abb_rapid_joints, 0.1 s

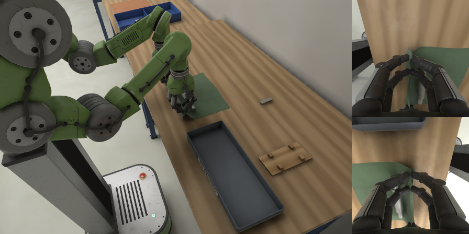R joints -27 -33 71 69 129 135 -24, 384 -40 910, 0 0 -100, -100 -1 0, 0, tips 19 -8 146, 18 8 146, -18 7 146, -18 -9 146. L joints -9 -30 52 92 117 150 -53, 384 150 912, 0 1 -100, 100 1 0, 0, tips 17 5 146, 18 -9 147, -18 -7 146, -18 6 147. Torso joints 775. Base. Camera 203 -609 1498, 18 66 -73, 94 -34 -8
T_ROB_R: MoveAbsJ [-27.4,-33.3,70.9,68.9,129.3,135.4,-23.8], vmax, fine, tool0;
T_ROB_R: g_MoveTo 0.0;
T_ROB_R: Set_thumb [18.6,-8.1,146.1];
T_ROB_R: Set_index [18.4,7.6,145.7];
T_ROB_R: Set_middle [-18.4,6.9,145.6];
T_ROB_R: Set_ring [-18.4,-8.8,146.0];
T_ROB_L: MoveAbsJ [-9.2,-30.2,52.4,91.6,117.5,150.3,-52.7], vmax, fine, tool0;
T_ROB_L: g_MoveTo 0.0;
T_ROB_L: Set_thumb [17.4,4.6,146.3];
T_ROB_L: Set_index [18.4,-8.8,146.7];
T_ROB_L: Set_middle [-18.4,-7.3,146.4];
T_ROB_L: Set_ring [-18.4,6.1,146.6];
Set_torso [774.8];
Set_base [0.0,0.0,0.0];

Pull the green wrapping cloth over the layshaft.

T_ROB_R: MoveAbsJ [-26.7,-31.2,71.5,66.7,128.7,136.3,-25.1], vmax, fine, tool0;
T_ROB_R: Set_thumb [18.6,-6.0,145.4];
T_ROB_R: Set_index [18.4,4.1,144.3];
T_ROB_R: Set_middle [-18.4,4.2,144.4];
T_ROB_R: Set_ring [-18.4,-6.5,145.2];
T_ROB_L: MoveAbsJ [-8.9,-28.8,54.1,89.0,116.3,151.6,-54.1], vmax, fine, tool0;
T_ROB_L: Set_thumb [18.2,-28.1,123.1];
T_ROB_L: Set_index [18.4,36.4,111.6];
T_ROB_L: Set_middle [-18.4,36.8,110.9];
T_ROB_L: Set_ring [-18.4,-38.5,110.1];
Set_base [-0.1,-0.1,0.0];
